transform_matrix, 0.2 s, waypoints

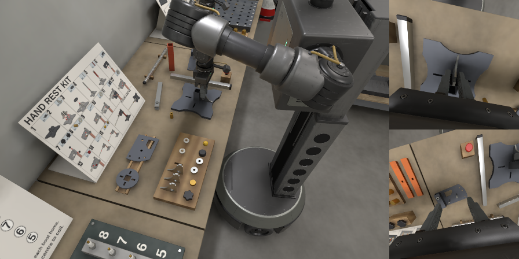R 389 -301 189, 0 0 -100, 19 98 1, 60. L 376 -34 55, 0 0 -100, 24 97 0, 19. Base. Camera 350 769 771, 5 -64 -77, -100 -9 1
right matrix: -0.981 0.192 0.003 0.389 0.192 0.981 0.005 -0.301 -0.002 0.005 -1.000 0.189; gripper: 0.060
left matrix: -0.970 0.243 -0.005 0.376 0.243 0.970 0.002 -0.034 0.005 0.001 -1.000 0.055; gripper: 0.019
base: 0.000 0.000 0.000

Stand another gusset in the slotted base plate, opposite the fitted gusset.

right matrix: -0.981 0.192 0.004 0.389 0.192 0.981 0.004 -0.300 -0.003 0.005 -1.000 0.190
left matrix: -0.970 0.243 -0.003 0.376 0.243 0.970 0.002 -0.033 0.004 0.001 -1.000 0.086
